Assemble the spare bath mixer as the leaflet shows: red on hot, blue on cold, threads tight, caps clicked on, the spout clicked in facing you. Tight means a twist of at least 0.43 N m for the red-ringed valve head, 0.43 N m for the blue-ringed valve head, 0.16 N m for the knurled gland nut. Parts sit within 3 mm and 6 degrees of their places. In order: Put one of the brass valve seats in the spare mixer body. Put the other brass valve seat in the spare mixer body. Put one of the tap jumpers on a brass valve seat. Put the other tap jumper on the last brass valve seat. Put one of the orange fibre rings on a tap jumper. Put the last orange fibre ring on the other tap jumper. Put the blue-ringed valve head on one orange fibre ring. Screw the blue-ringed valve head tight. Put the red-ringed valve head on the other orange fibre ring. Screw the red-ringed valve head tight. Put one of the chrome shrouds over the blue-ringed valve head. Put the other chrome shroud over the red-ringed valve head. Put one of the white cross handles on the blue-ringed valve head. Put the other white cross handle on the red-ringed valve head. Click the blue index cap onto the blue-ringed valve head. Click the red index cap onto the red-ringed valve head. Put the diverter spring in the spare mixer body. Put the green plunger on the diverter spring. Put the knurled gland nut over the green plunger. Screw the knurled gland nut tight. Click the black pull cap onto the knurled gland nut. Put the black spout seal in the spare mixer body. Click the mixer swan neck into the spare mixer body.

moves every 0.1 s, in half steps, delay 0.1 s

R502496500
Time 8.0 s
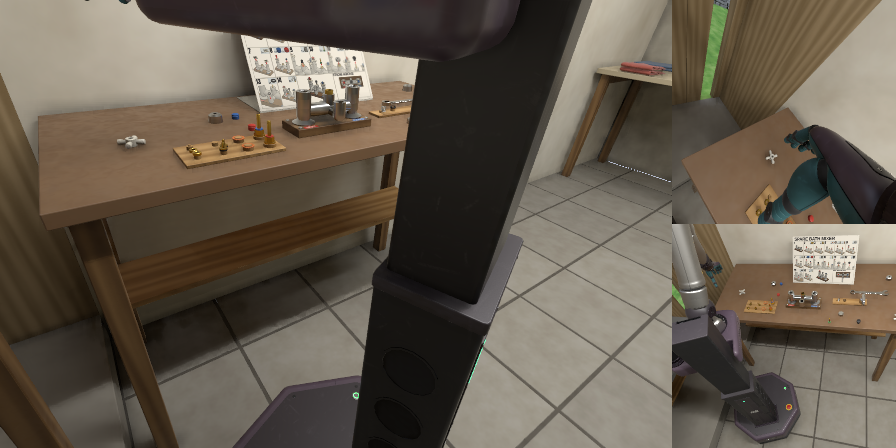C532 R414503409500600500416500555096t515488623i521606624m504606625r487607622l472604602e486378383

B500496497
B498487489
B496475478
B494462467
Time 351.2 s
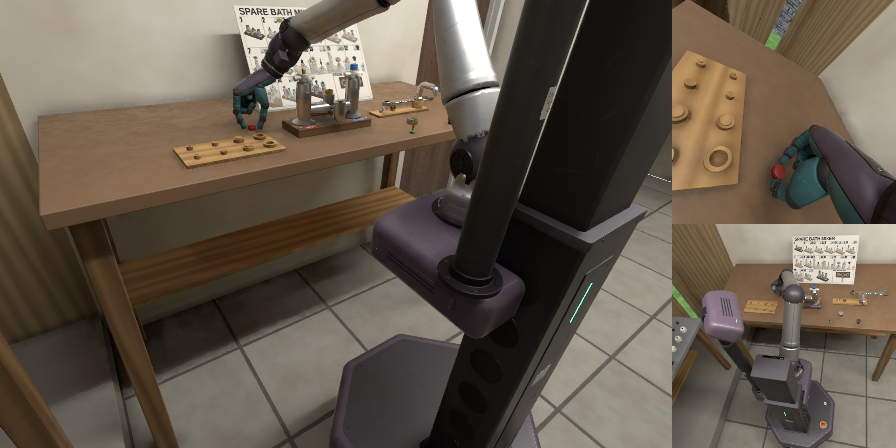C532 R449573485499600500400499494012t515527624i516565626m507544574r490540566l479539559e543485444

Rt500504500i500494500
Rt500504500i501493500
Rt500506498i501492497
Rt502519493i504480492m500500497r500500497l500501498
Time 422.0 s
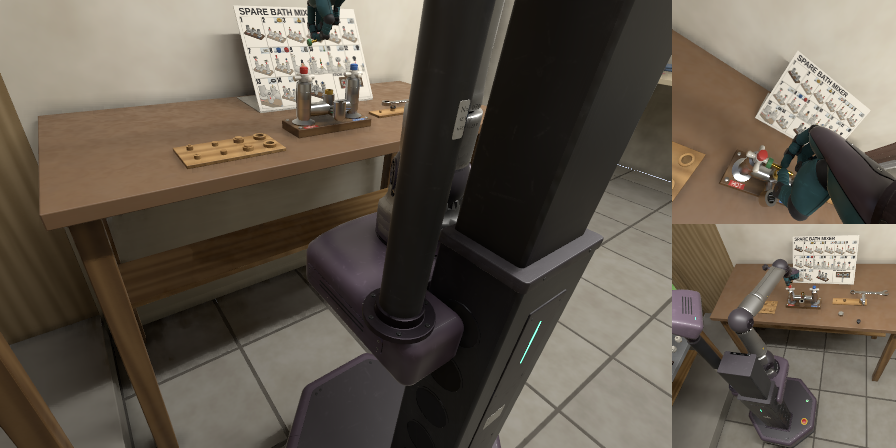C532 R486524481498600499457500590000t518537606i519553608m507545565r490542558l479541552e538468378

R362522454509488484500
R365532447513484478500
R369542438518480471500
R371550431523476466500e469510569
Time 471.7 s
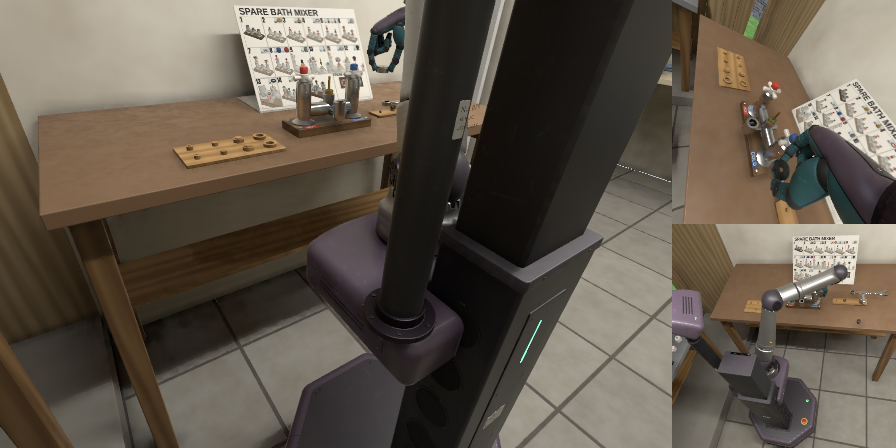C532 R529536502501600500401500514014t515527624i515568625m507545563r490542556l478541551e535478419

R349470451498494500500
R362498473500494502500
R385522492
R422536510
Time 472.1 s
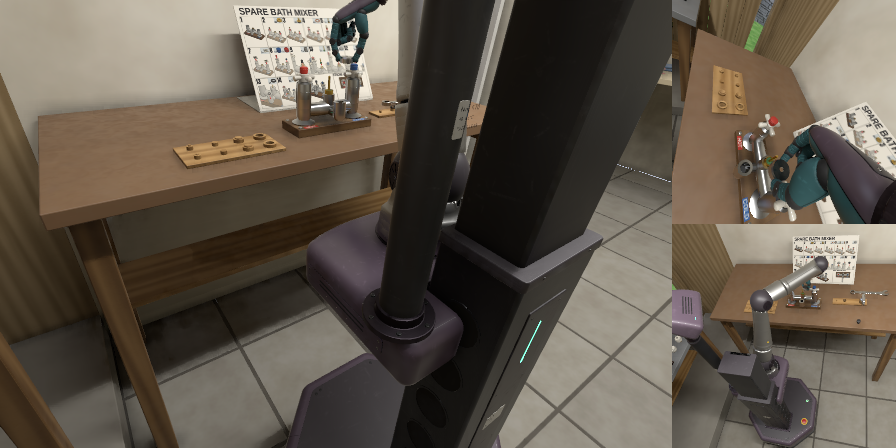C532 R506532495501600500401501510014t515527624i515568625m507545563r490542556l478541551e530474409

R453538517
R479526515
R492512508
hold
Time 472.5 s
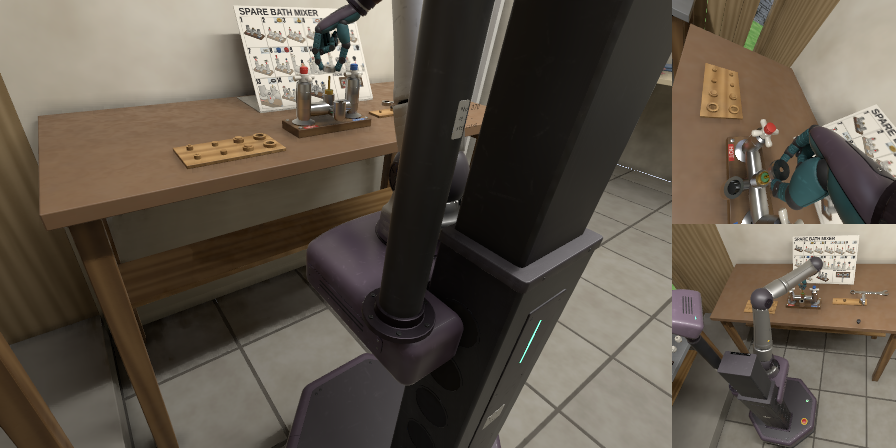C532 R498538498500600500400500510014t515527624i515568625m507545563r490542556l478541551e527475411

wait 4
R504498499
hold
hold
hold
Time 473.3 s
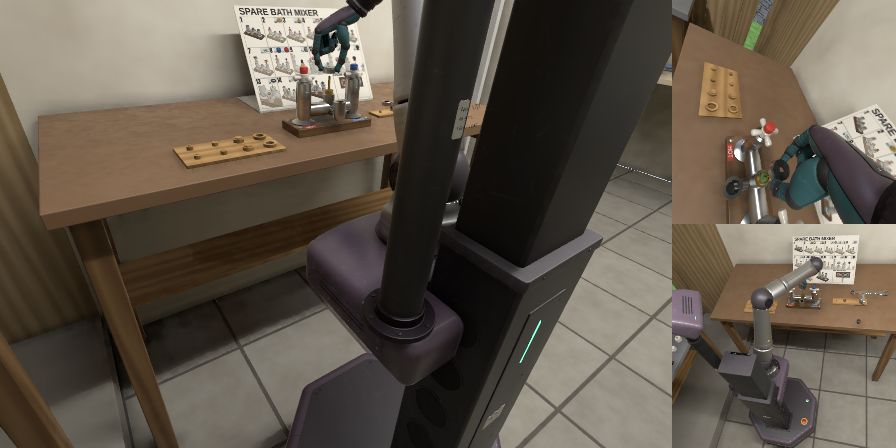C532 R498539498500600500400500510014t515527624i515568625m507545563r490542556l478541551e527475412

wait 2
R503498497
R505502497
R505506497
R503508497
R501510498
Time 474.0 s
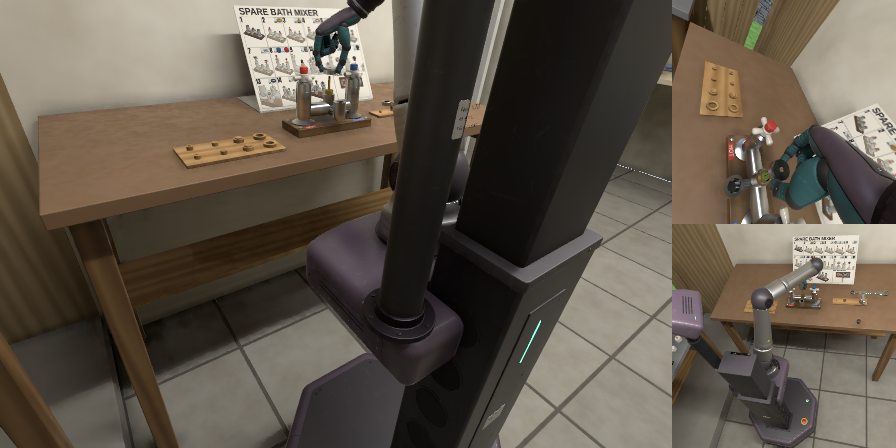C532 R499539498500600500400500510014t515527624i515568625m507545563r490542556l478541551e527475412

R500510498
R500510500
R502510500
R502512500
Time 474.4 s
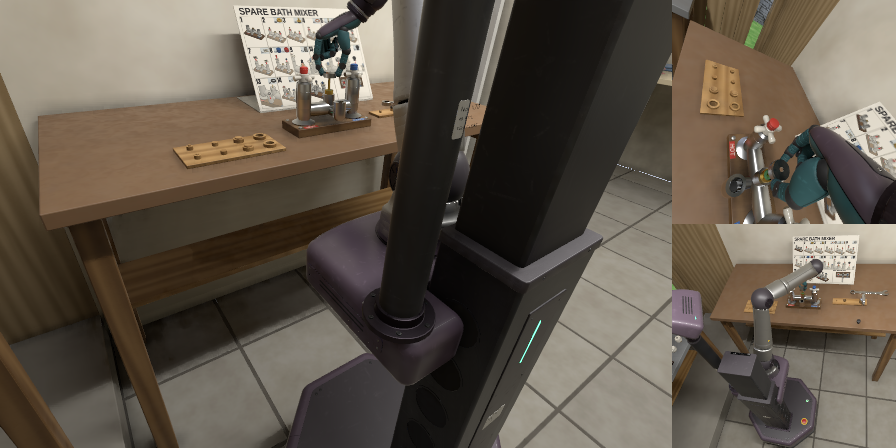C532 R499542498500600500400500510014t515527624i515568625m507545563r490542556l478541551e527475412

R501512498
R501512498
R501512498
R501512498
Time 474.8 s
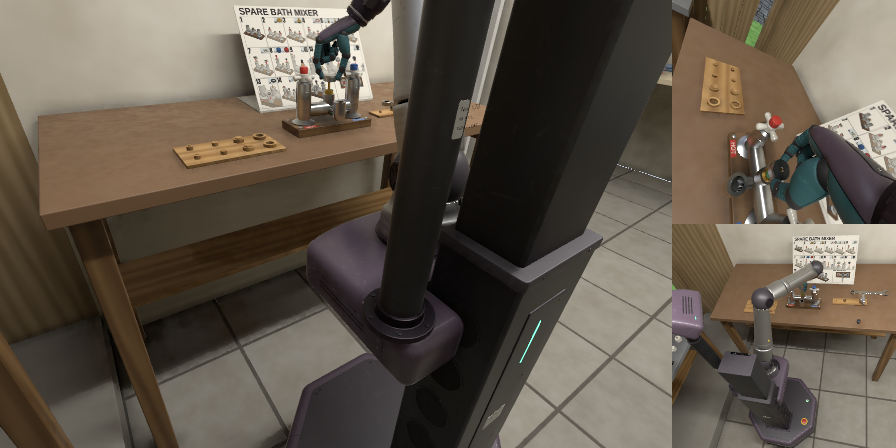C532 R499544498500600500400500510014t515527624i515568625m507545563r490542556l478541551e527475412

R502510500
R502510500
R502510500
R500512498
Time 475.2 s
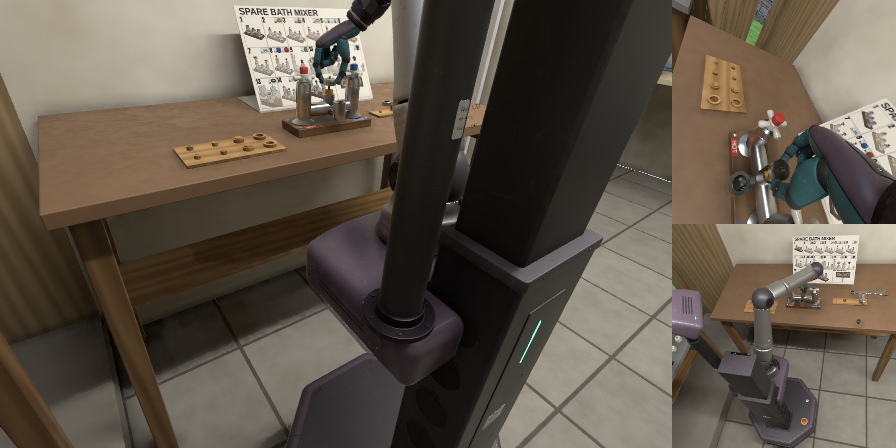C532 R499546498500600500401500510014t515527624i515568625m507545563r490542556l478541551e527476413

R500512498
R500512498
R501510498
R501506498
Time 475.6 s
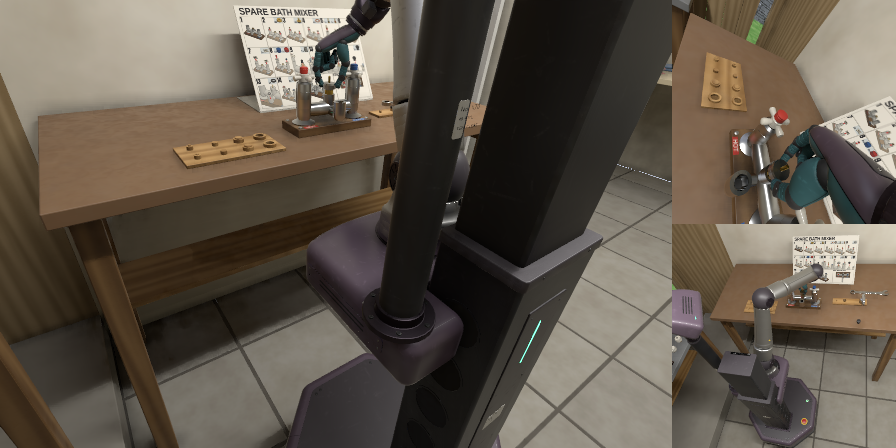C532 R499549498500600500400500510014t515527624i515568625m507545563r490542556l478541551e527476413

R501504498
R502502500
R502504500
hold
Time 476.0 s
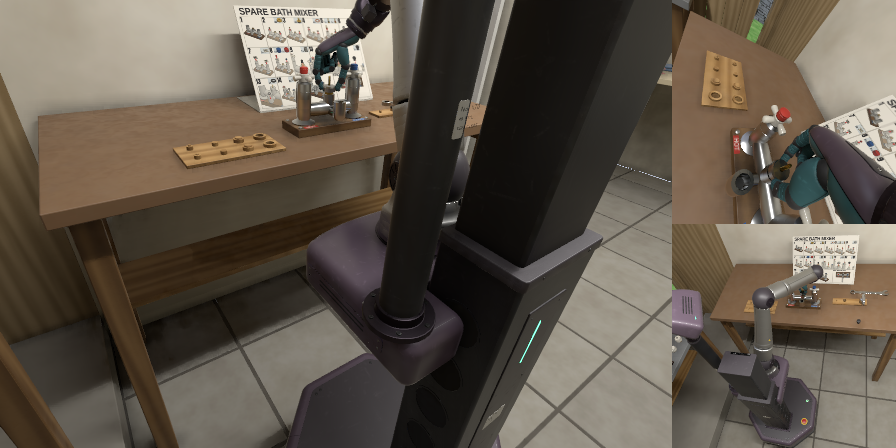C532 R499550498500600500400500510014t515527624i515568625m507545563r490542556l478541551e527476413

R501502498
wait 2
Rt500508498i501492498m500500501r500500501
Rt500499500i500501500m500500502l500500501
Rt500495500i500505500m500500503r500499502l500499502
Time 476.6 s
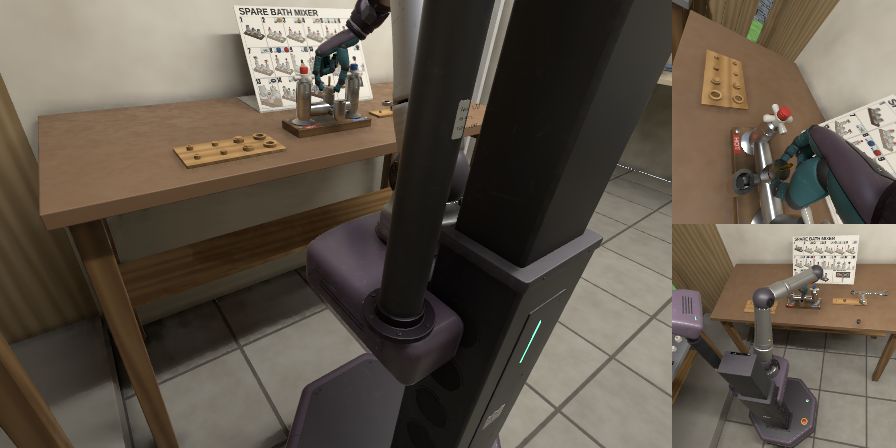C532 R499551498500600500400500510014t515527624i515568625m507545563r490542556l478541551e527476414

Rt496496500i505504500r500499502
Rt489499500i511500500m500500502r500499503l501499502
Rt484505500i515495500m500500502l501500502
Rt485508500i514492500r500500502
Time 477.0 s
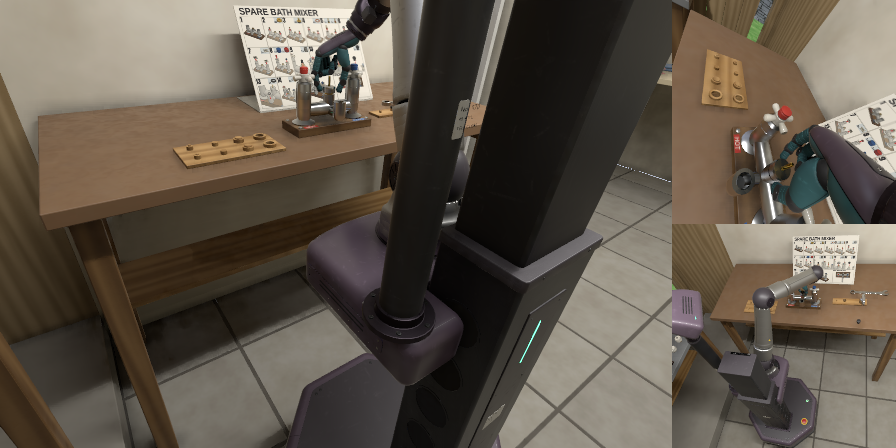C532 R499551498500600500400500510020t510523624i520572625m507545566r490541559l478540553e527476414

Rt493509500i507492500m500500502
Rt501510500i499491499r500500501l500500501
Rt507511499i494489498
Rt509507500i494491498r500500501l500500501
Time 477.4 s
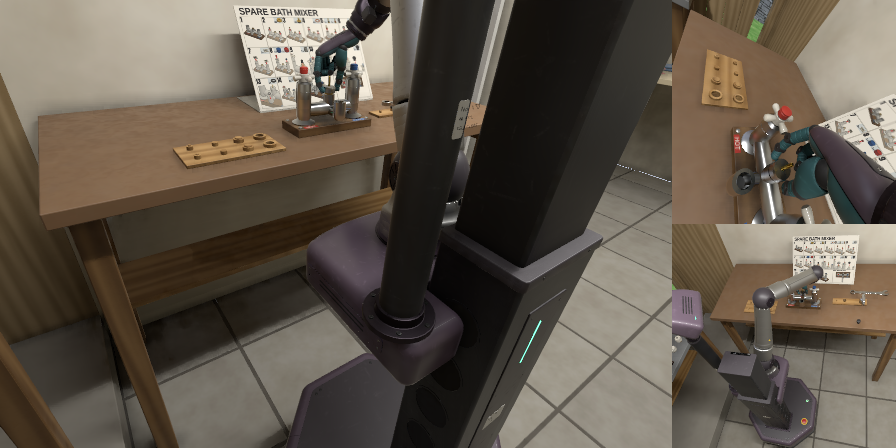C532 R499551498500600500400500510006t497533624i532563625m507545568r490541561l479540555e527476414

Rt509505500i495493498
Rt509505500i494493498m500500501
Rt510505499i494493497
Rt510505498i493493497
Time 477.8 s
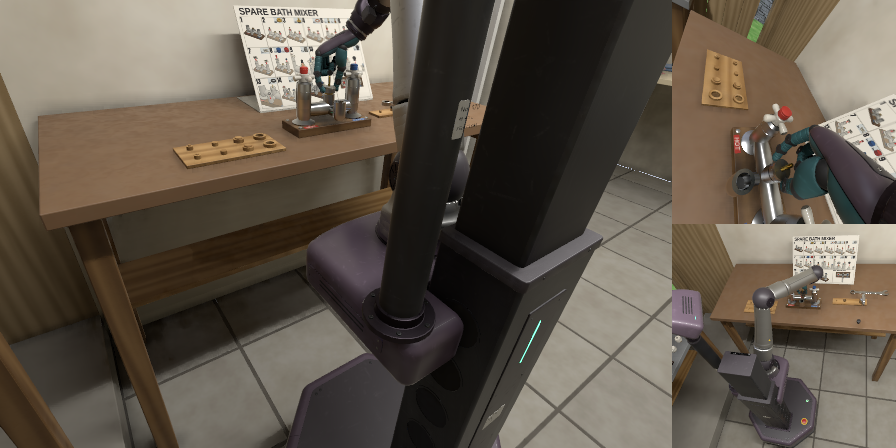C532 R499551498500600500400500510006t501533625i529563626m507545568r491541562l479540556e527476414

Rt512506498i493493497
Rt512507497i493493497
Rt511508497i493492497r500500501
Rt509509497i494491497
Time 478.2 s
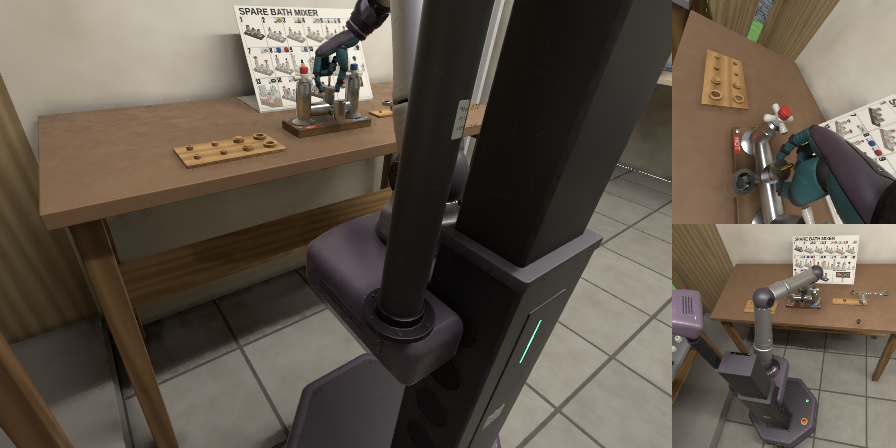C532 R499551498500600500400500510012t508529624i522567626m507545569r491541562l479540556e527476414

Rt504500500i495500500l500500501
Rt502498500i498502500
Rt501496500i500504500
Rt499496500i503503500
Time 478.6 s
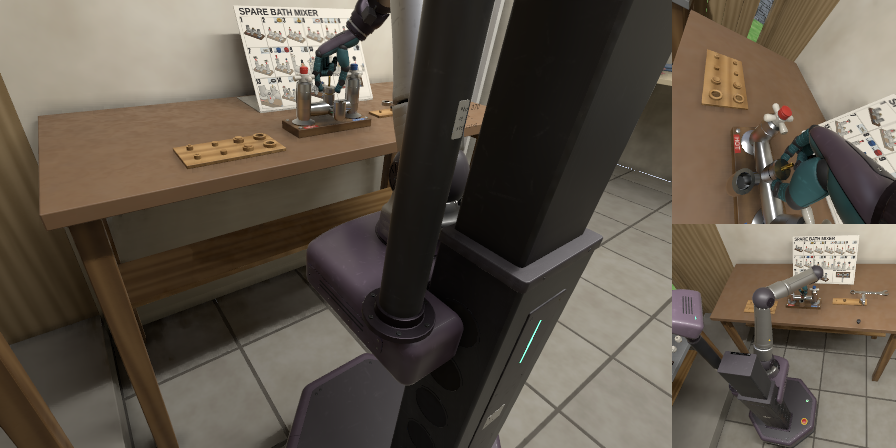C532 R499551498500600500400500510016t514526624i514570625m507545569r491541563l478540557e527476414

Rt492499500i508500500
Rt486503500i514496500
Rt484508500i515492500
Rt489509500i510492500
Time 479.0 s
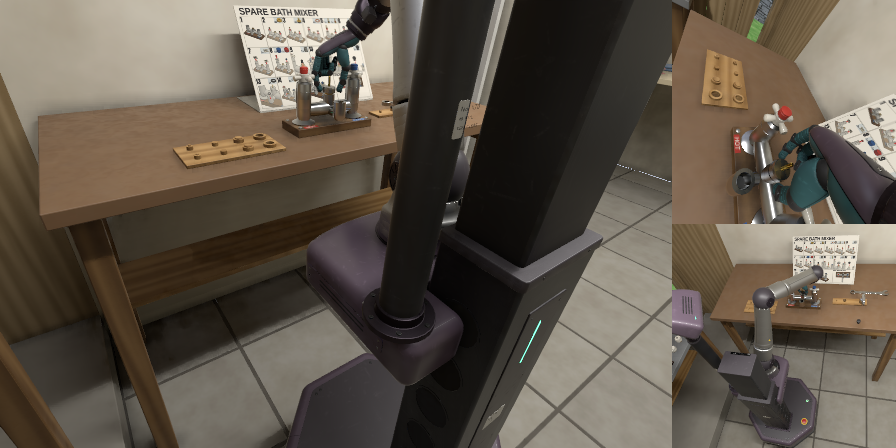C532 R499551498500600500400500510017t504525624i526570625m507545569r491541563l478540557e527476414

Rt498510500i502491499
Rt506511499i496490498
Rt509511499i494490497
Rt509506500i494492498
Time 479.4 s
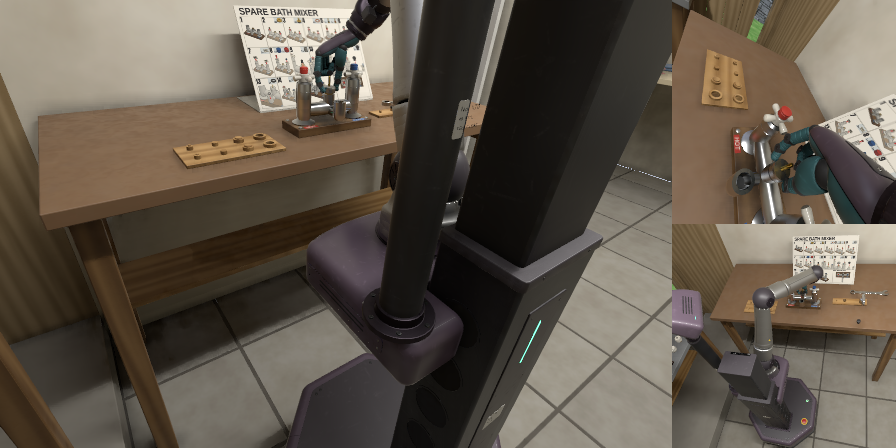C532 R499551498500600500400500510004t498534624i532562625m507545569r491541563l478540557e527476414

Rt509505500i494493498
Rt510504499i494493497
Rt511505498i493493497
Rt511506498i492493497
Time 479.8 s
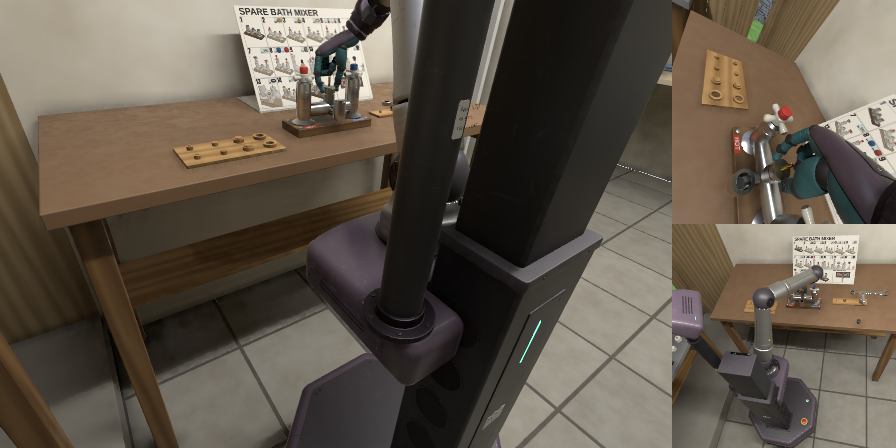C532 R499551498500600500400500510006t501533625i529564626m507545569r491541563l478540557e527476414

Rt512506498i492493497
Rt512508497i493492497
Rt510509497i494491497
Rt508510497
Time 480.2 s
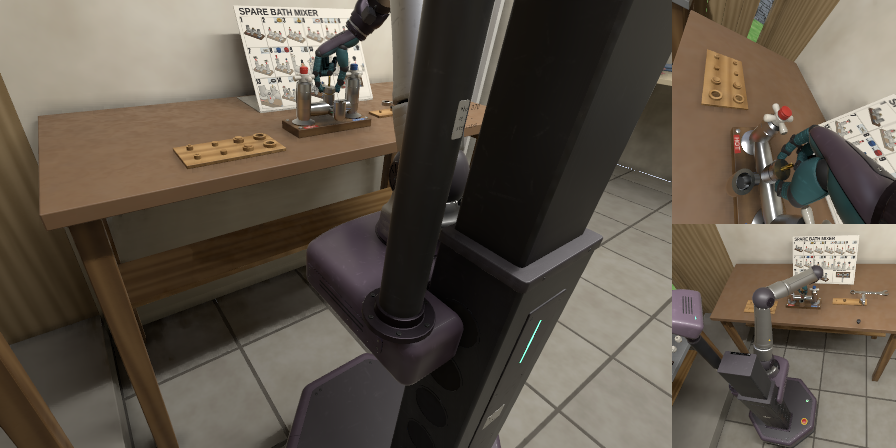C532 R499551498500600500400500510013t509528624i520568625m507545569r491541563l478540557e527476414

Rt503499500i497501500
Rt501496500i499504500
Rt500495500i500504500
Rt495497500i506502500
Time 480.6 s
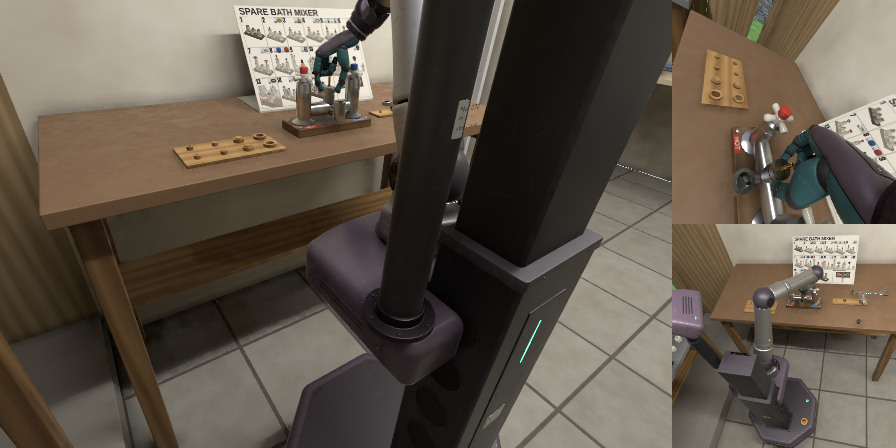C532 R499551498500600500400500510016t514526624i515571625m507545569r491541563l478540557e527476414

Rt488501500i512498500
Rt484507500i516493500
Rt486509500i513492500
Rt494509499i505492499
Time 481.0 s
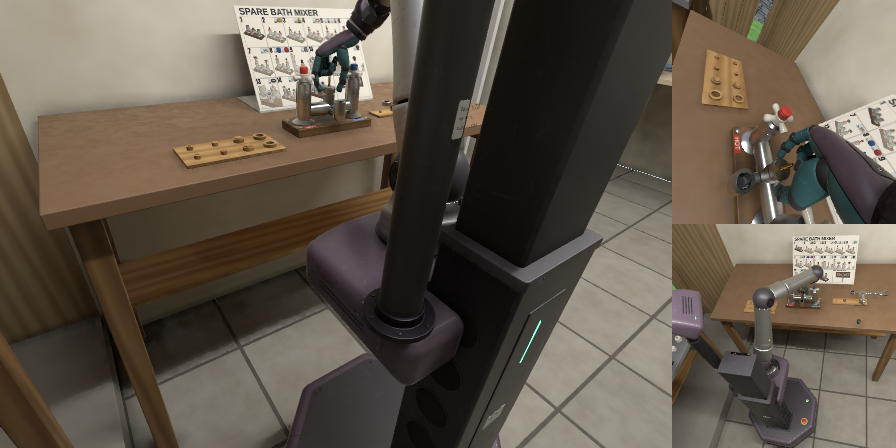C532 R499551498500600500400500510017t503525624i526570625m507545569r491541563l478540557e527476414

Rt503510499i497491498
Rt509511499i494489498
Rt509506500i494491498
Rt509505500i495492498
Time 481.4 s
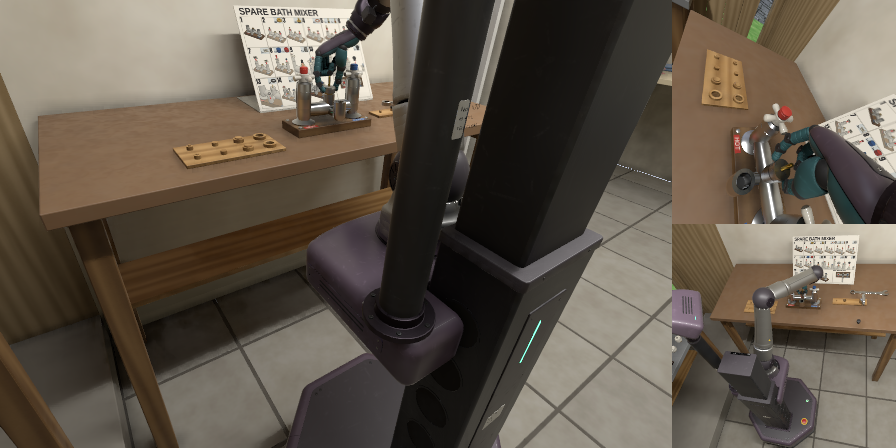C532 R499551498500600500400500510004t498535624i531563625m507545569r491541563l478540557e527476414

Rt509505500i494493498
Rt510505499i493493497
R502498500t512505498i493494497
Rt513506498i493493497
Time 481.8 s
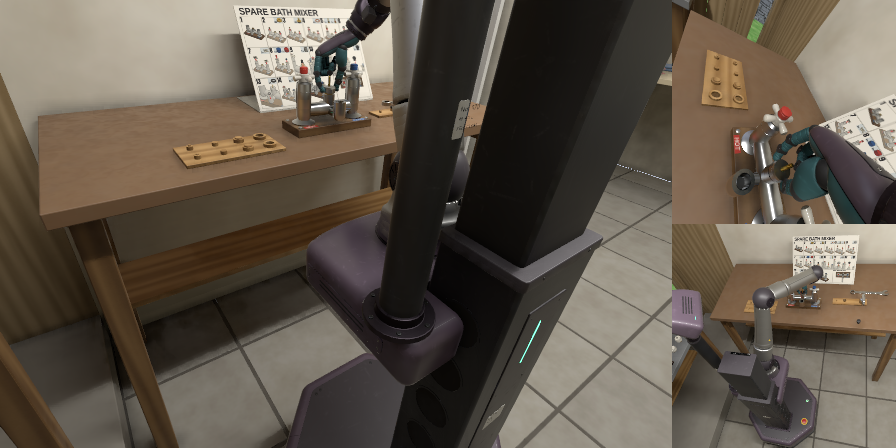C532 R499551498500600500400500510007t501532624i527564626m507545569r491541563l478540557e527476414

Rt513507498i493492497
Rt511508498i493491498
Rt509510497
Rt503500500i496500500
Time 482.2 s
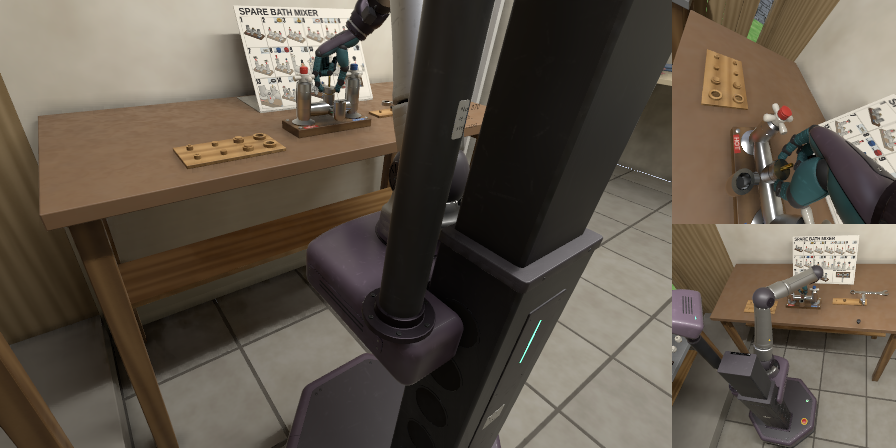C532 R499551498500600500400500510014t512528624i517569625m507545569r491541563l478540557e527476414

Rt502497499i499502499
Rt501495499i499504499
Rt498497500i503502500
Rt490500500i509500500
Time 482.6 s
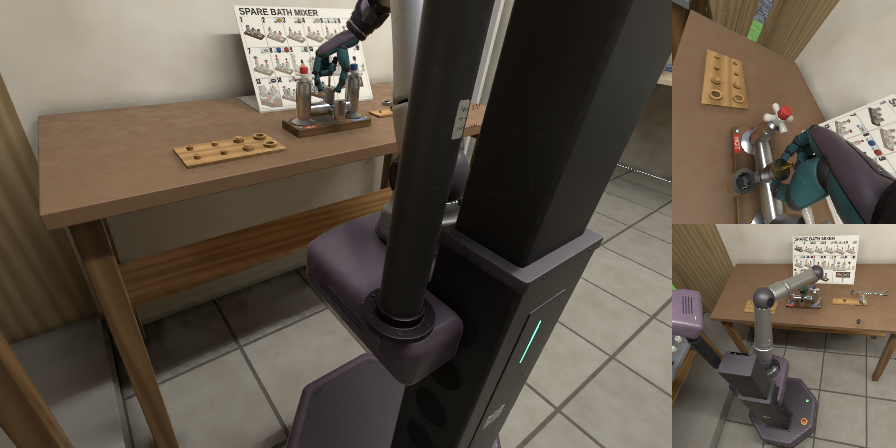C532 R499551498500600500400500510018t515525624i515571625m507545569r491541563l478540557e527476414

Rt485505500i515495500
R500498498t484508500i515492500
Rt491508500i509492500
Rt500509500i501491499
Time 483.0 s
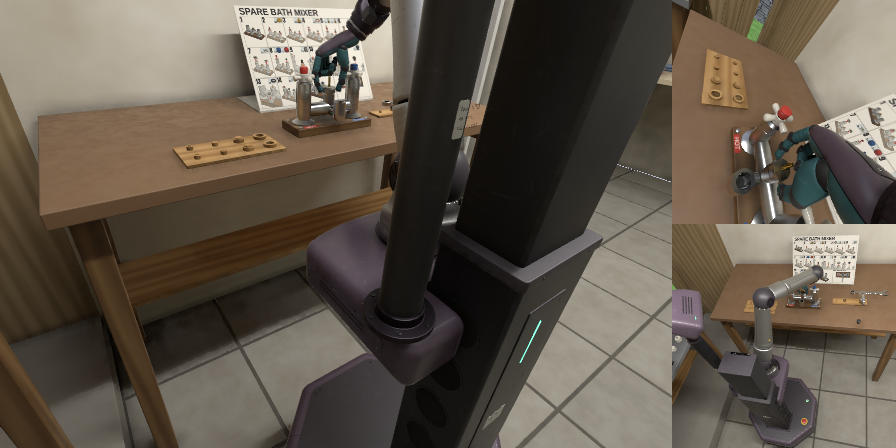C532 R499551498500600500400500510014t500527624i530568625m507545569r491541563l478540557e527476414

Rt507511499i495490498
Rt508510499i493490497
Rt508506500i494493498
Rt509505500
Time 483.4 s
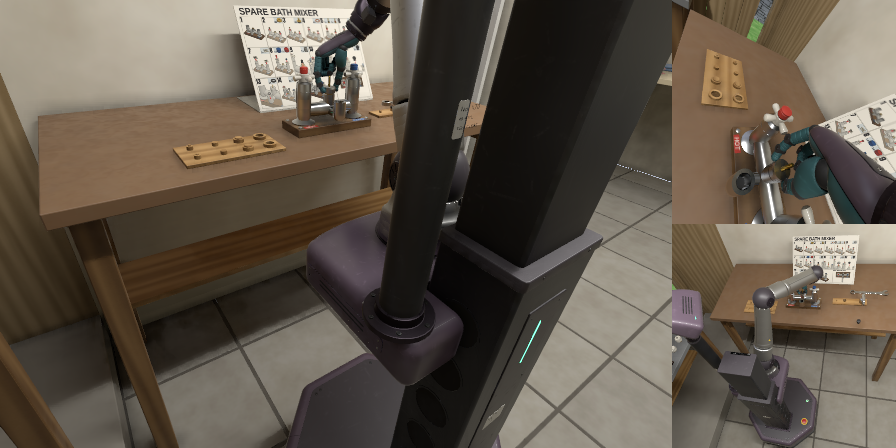C532 R499551498500600500400500510004t499534624i531562625m507545569r491541563l478540557e527476414

Rt510505499i494494498
Rt511505498i493494497
Rt512506498i492494497
Rt512507498i492493497
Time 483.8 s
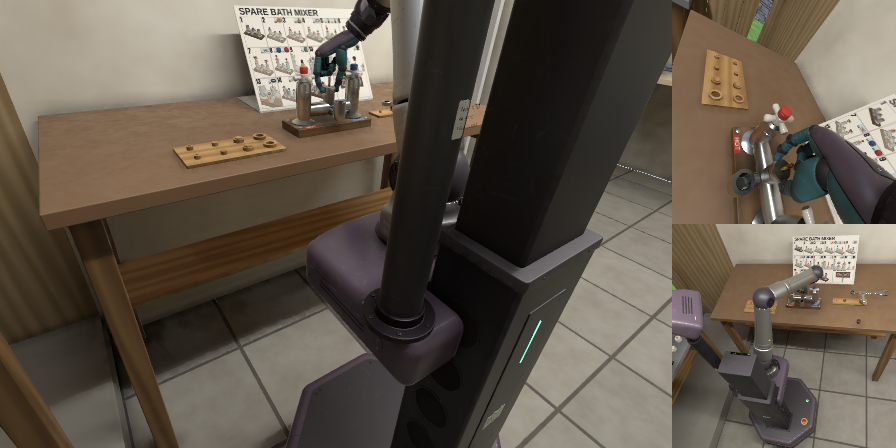C532 R498551498500600500400500510008t502531624i526565625m507545569r491541563l478540557e527476414

Rt512509498i493492498
Rt511510498i495491498
Rt508510497
R501496498t503498499i498501499
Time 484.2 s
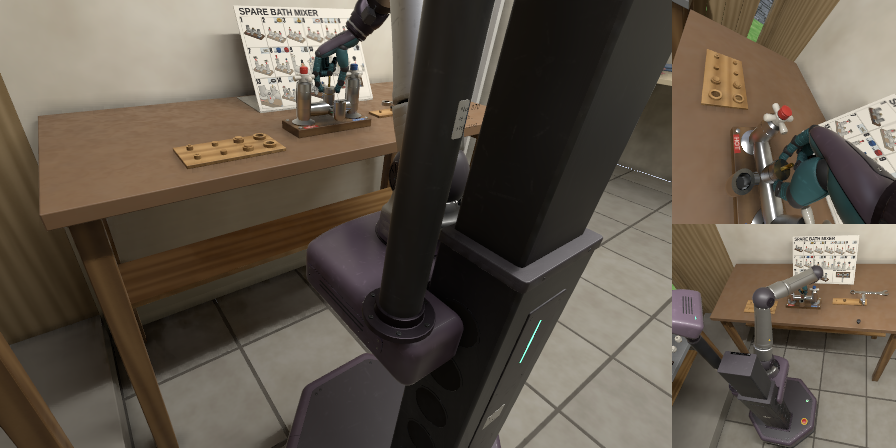C532 R499551498500600500400500510014t512527625i517569625m507545569r491541563l478540557e527476414

Rt501496499i499504499
Rt500496500i501504500
Rt494498500i507501500
Rt487503500i513497500
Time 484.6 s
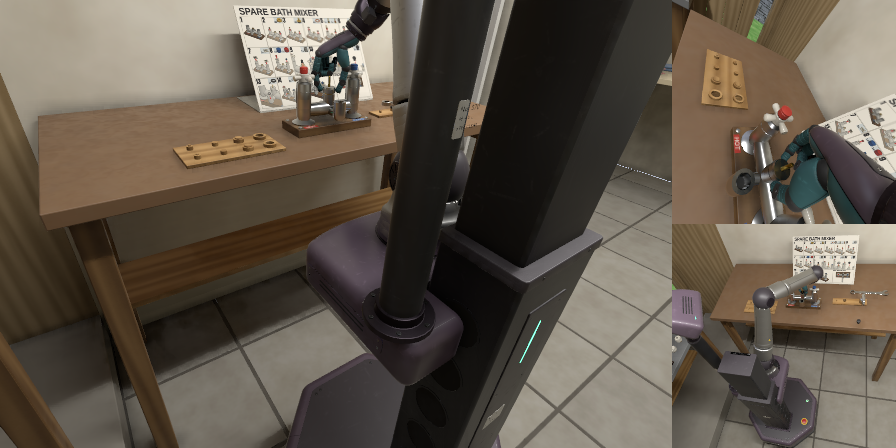C532 R499551498500600500400500510020t514524624i516572625m507545569r491541563l478540557e527476414

Rt483507500i515493500
Rt488509500i511492500
Rt496509500i504492500
Rt505511499i497490498
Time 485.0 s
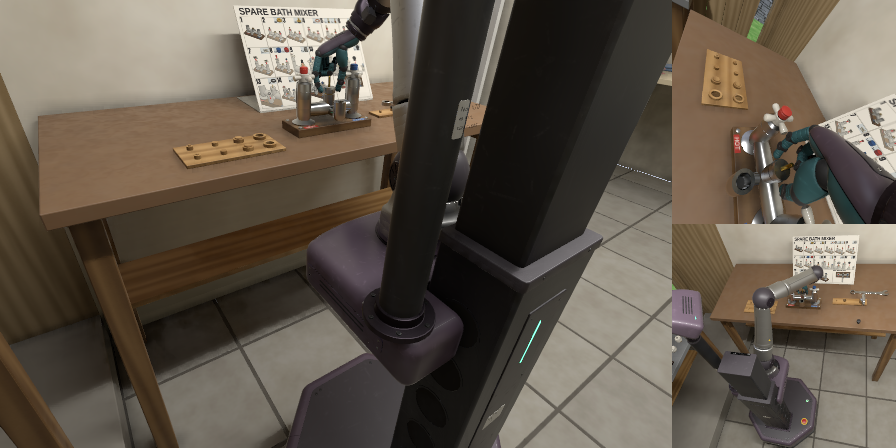C532 R499551498500600500400500510012t498528624i531566625m507545569r491541563l478540557e527476414

Rt508511499i494489498
Rt509506500i495492498
Ri495493498
Rt509505499i494494497
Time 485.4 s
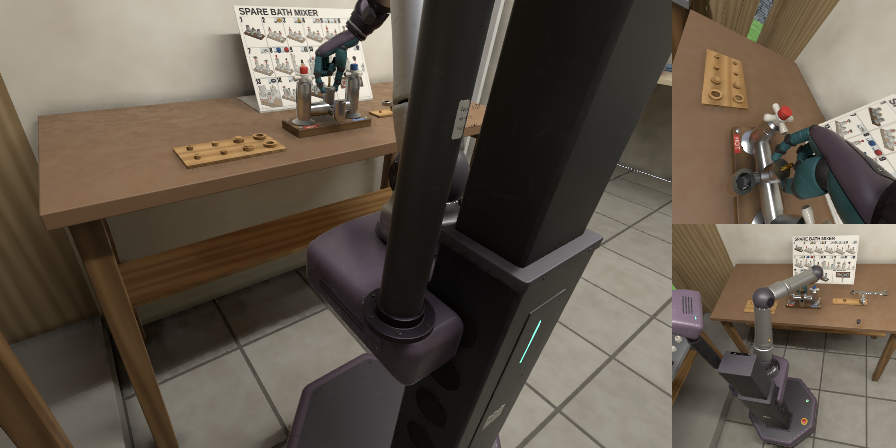C532 R499551498500600500400500510003t499534624i530562625m507545569r491541563l478540557e527476414

Rt510505498i493494497
Rt511505498i492494497
Rt512506498i492493497
Rt512507498i492492498
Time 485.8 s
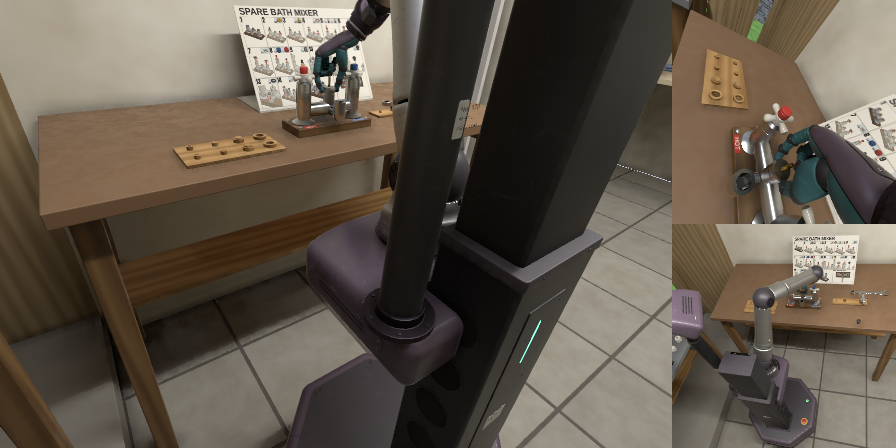C532 R498551498500600500400500510010t504530624i524566625m507545569r491541563l478540557e527476414

Rt511509498i494491498
Rt510510498i496491498
Rt504500500i497500500
Rt502497499i499503499
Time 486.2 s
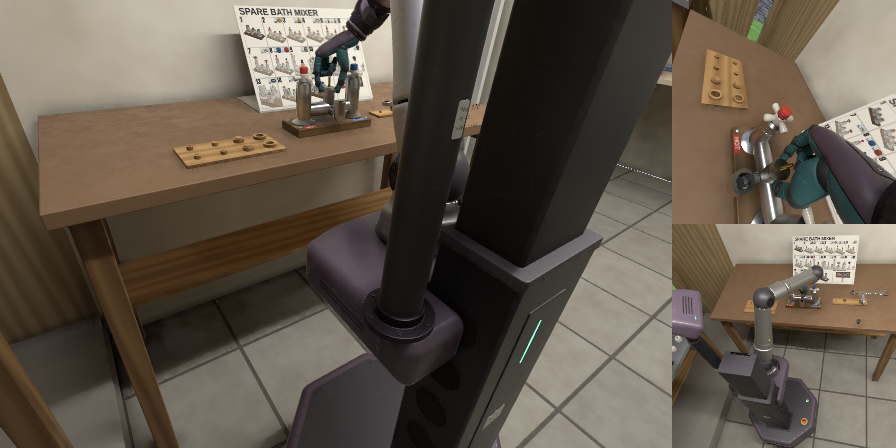C532 R499551498500600500400500510014t513527625i516568625m507545569r491541563l478540557e527476414

Rt501496499i500504499
R501498498t496497499i504502499
Rt489501500i510499500
Rt484505500i515495500
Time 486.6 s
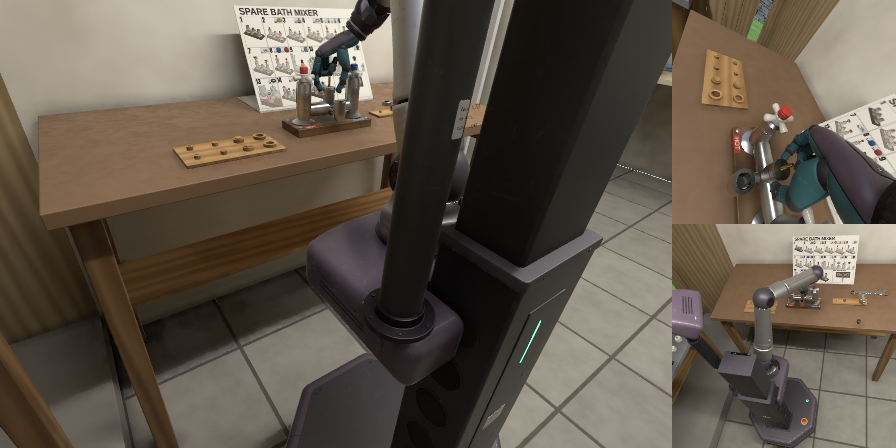C532 R499551498500600500400500510019t514524624i516572625m507545569r491541563l478540557e527476414

Rt485508500i514492500
Rt493509500i507492500
Rt502510500i500491499
Rt508511499i495490498
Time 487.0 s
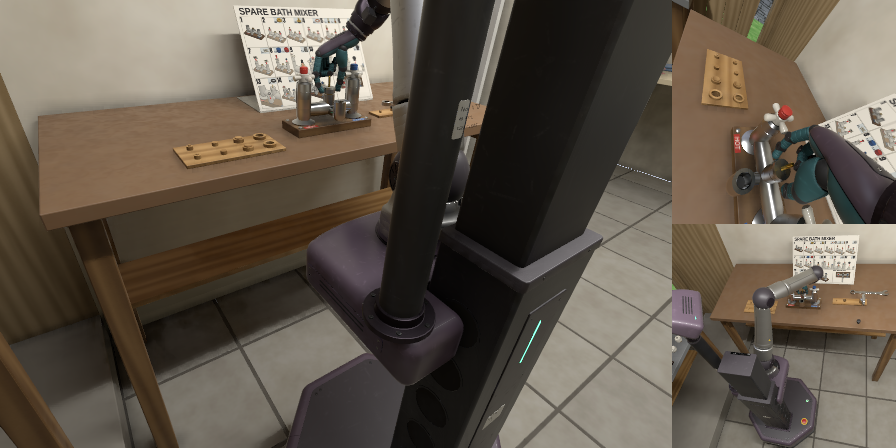C532 R499551498500600500400500510009t496530624i532565625m507545569r491541563l478540557e527476414

Rt509507500i494492498
Rt508505500
Rt509505500i495493498
Rt510505499i494493498
